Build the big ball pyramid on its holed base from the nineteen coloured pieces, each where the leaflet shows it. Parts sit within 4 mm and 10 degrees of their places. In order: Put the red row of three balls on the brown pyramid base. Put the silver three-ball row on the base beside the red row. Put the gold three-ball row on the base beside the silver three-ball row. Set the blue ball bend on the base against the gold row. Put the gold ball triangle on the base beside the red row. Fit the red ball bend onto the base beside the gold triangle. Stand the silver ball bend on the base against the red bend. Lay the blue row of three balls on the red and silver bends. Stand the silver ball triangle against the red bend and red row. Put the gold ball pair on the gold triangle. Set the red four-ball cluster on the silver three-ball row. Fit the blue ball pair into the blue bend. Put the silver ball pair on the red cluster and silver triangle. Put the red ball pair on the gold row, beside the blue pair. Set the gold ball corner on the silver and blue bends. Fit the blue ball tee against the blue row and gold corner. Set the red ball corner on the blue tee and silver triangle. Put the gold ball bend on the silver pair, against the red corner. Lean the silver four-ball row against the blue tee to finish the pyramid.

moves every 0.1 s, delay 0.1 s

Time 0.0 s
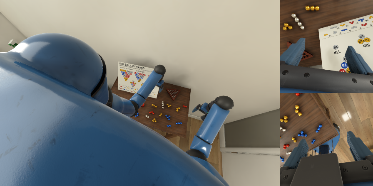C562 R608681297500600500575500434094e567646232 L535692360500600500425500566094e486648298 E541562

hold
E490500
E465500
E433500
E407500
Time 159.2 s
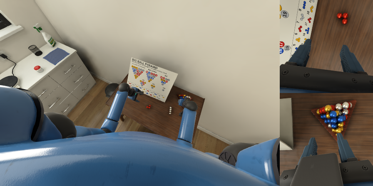C562 R590705333518584551595499468049e554653230 L501700343545588514464533413068e452652258 E509562

R443500487503499500500
R442502488504498499500
R442503488504498499500
R441503489503499500500
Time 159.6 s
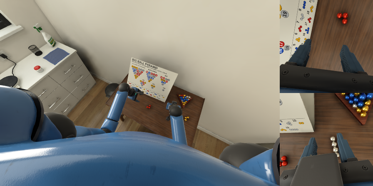C562 R562705327519581556595499469049e558650215 L501700343545588514464533413068e452652258 E509562

R440504489503499500500
R440506491504498500500
R443508494503498500500
R447511497503498500500
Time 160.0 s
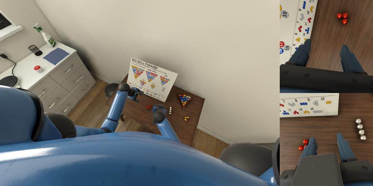C562 R539707323519578560596500471049e564650216 L501700343545588514464533413068e452652258 E509562

R452515500503499500500
R464519506502499500500
R478519510
R490515509
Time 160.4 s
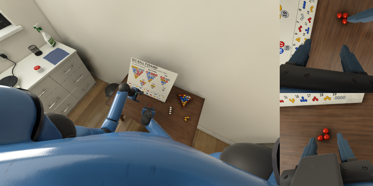C562 R522714324519575563596500472049e562652227 L501700343545588514464533413068e452652258 E509562

R497510507
hold
hold
hold
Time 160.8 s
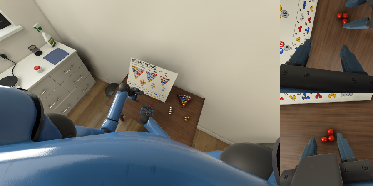C562 R520717327518576563596500472049e559653231 L501700343545588514464533413068e452652258 E509562

hold
R502505503
R503510507
R503511509
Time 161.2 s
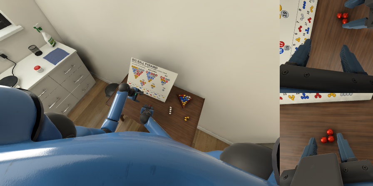C562 R521719328518576563596500472049e559653231 L501700343545588514464533413068e452652258 E509562

R503511509
R502508506
R501504503
R500501502
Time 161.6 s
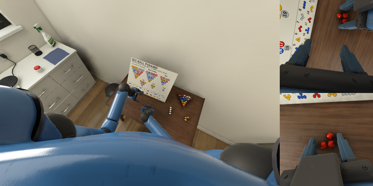C562 R522723331518576563596500472049e557653233 L501700343545588514464533413068e452652258 E509562

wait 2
R500500499500500500460
R500500499500500500460
R500500500500500500460
R500500500500500500460
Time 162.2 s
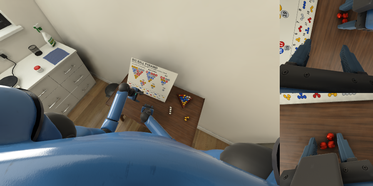C562 R522723331518576563596500472037e556653234 L501700343545588514464533413068e452652258 E509562

R500500500500500500490
R500500500500500500490
R500500500500500500490
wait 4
R500493498
R501484497
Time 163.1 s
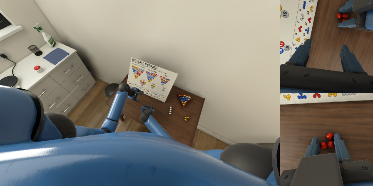C562 R522723331518576563596500472037e556653234 L501700343545588514464533413068e452652258 E509562

R507474497499502503500
R517467498497505507500
R529468502494508510500
R539474507492511513500
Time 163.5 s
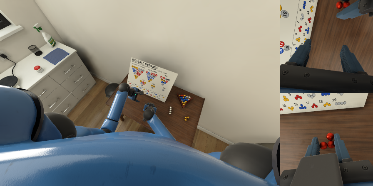C562 R527711330515579559594506467037e560652229 L501700343545588514464533413068e452652258 E509562

R544480509492512514500
R545484510492513513500
R545488510491513512500
R545490509490514512500
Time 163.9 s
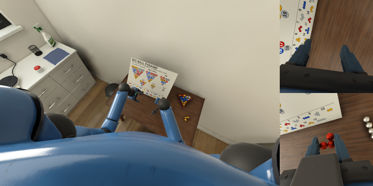C562 R546703334507589546584520449037e558652228 L501700343545588514464533413068e452652258 E509562

R546491510489514512500
R547491511489514512500
R548492511488515511500
R549494510488515510500
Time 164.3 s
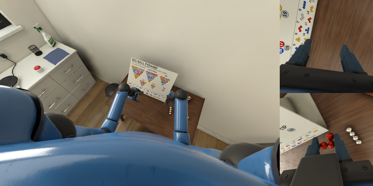C562 R567699338497595530566525429037e557653240 L501700343545588514464533413068e452652258 E509562

R548495510488515509500
R547496510487515509500
R547498510487515508500
R547500509487515508500
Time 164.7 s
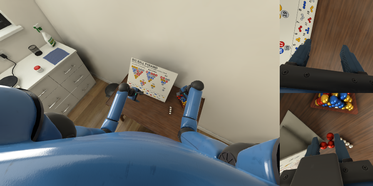C562 R591697343486598511541516410037e568647263 L501700343545588514464533413068e452652258 E509562

R544505509487514507500
R539511509488512505500
R529516507491509503500
R519519503495506502500
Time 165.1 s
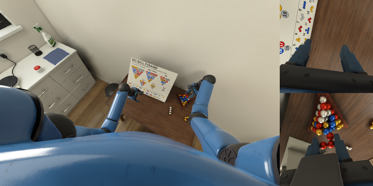C562 R608702347477597497523502403037e582636280 L501700343545588514464533413068e451652258 E509562

R510516501498503500500
R503511500499501500500
R500505500
hold
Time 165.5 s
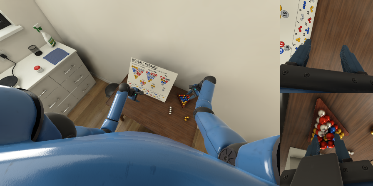C562 R611707347476597495520500402037e585633283 L501700343545588514464533413068e452652258 E509562

hold
R500504500500500499500
R501507500
R500506501500500499500
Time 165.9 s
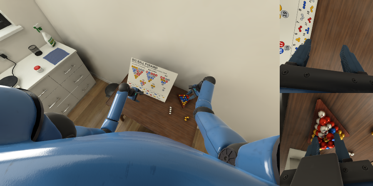C562 R611709347477597495520500402037e585633283 L501700343545588514464533413068e452652258 E509562

R500504501
R499502501
R499501501500500500514
R500500501500500500506
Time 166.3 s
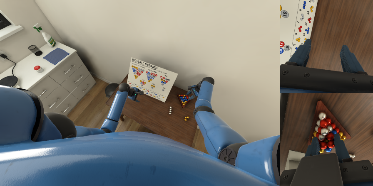C562 R611711348478597495520500402037e585632284 L501700343545588514464533413068e452652258 E509562

R500500500
hold
hold
hold
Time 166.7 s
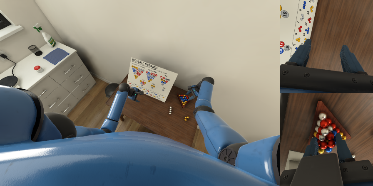C562 R611711348478597495520500402043e585632284 L501700343545588514464533413068e452652258 E509562

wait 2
R502492500
R503485499500498499506
R502480495501490496500
R500479490501482492500
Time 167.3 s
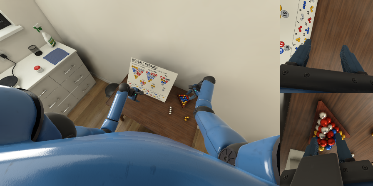C562 R612706347480598495524500403043e583634282 L501700343545588514464532413068e451652258 E509562

R495486486499474488500
R491495483497468486500
R488501482495465486500
R488504481493465487500
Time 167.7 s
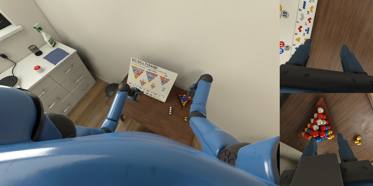C562 R609701341501599489561490421049e574642274 L501700343545588514464533413068e452652258 E509562

R488506481490466488500
R488507482488467488500
R488507482486468489500
R488507482485468489500
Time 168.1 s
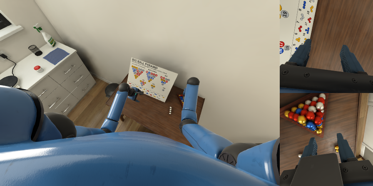C562 R604704333528594481588467465049e564646267 L501700343545588514464533413068e452652258 E509562

R488507482482469490500
R488507481480471490500
R488508482478472491500
R488509482477473492500
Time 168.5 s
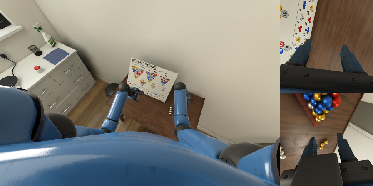C562 R599707326549583475587452512049e560648262 L501700343545588514464533413068e452652258 E509562

R488508482475475492500
R488509480473476492500
R490509481472478493500
R492509481471480493500
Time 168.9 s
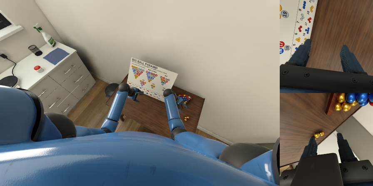C562 R594711318570565470566458562049e555649259 L501700343545588514464533413068e452652258 E509562

R495509481471483494500
R498510481473486495500
R504510483478490496500
R510510486484493497500
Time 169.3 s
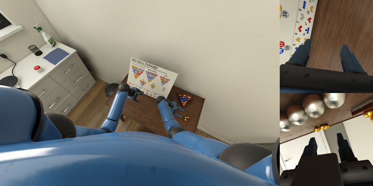C562 R592716308585541467540491591049e552649261 L501700343545588514464533413068e452652258 E509562

R511508490492497499500
R509505494497499500500
R506502497
hold
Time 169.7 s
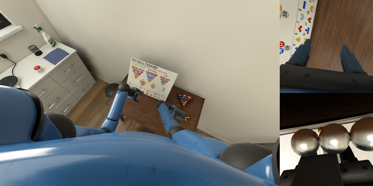C562 R596719304587536467535501594049e553649261 L501700343545588514464533413068e452652258 E509562

hold
hold
R505502498
R510505495501501499500
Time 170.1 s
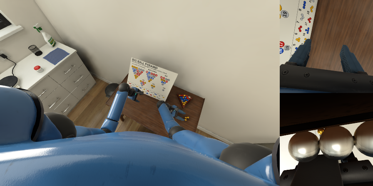C562 R597719304587536467535501594049e553649261 L501700343545588514464533413068e452652258 E509562

R512505492
R512504493
R510503495
R506502497
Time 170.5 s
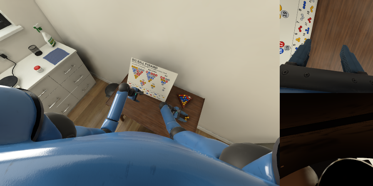C562 R602721302587536466536500593049e554649260 L501700343545588514464533413068e451652258 E509562

hold
hold
R500500500500500500460
R500500500500500500460
R500499500500500500460
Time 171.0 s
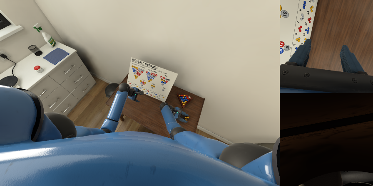C562 R603721301587535466536500593049e555649260 L501700343545588514464533413068e452652258 E509562

hold
R500500500500500500460
R500500500500500500490
R500500500500500501490
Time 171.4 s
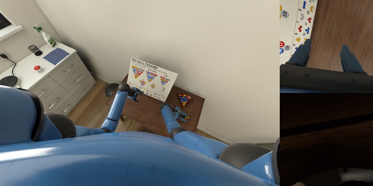C562 R603721301587535466536500593037e555649260 L501700343545588514464533413068e452652258 E509562

R500500500500500501490
hold
hold
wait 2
R498493500
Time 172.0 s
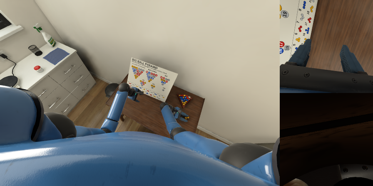C562 R603721301587536466536500593037e555649259 L501700343545588514464533413068e452652258 E509562

R495485502501500500500
R493476508509501501500
R493471515517502503500
R496473519525503506500
